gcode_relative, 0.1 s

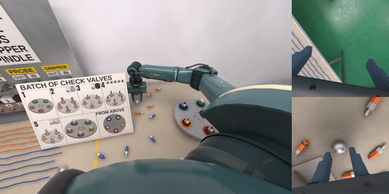R 519 -271 40, 0 0 -100, -54 -84 0, 36. L 237 424 265, 0 0 -100, -42 91 0, 110. Base. Head -34 45. Camera 97 -46 531, 59 -40 -70, -56 -83 0

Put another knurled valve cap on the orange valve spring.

T1 G91 G1 X0.5 Y0.1 Z-1.7 A-0.1 B-0.2 C0.2 S35.7
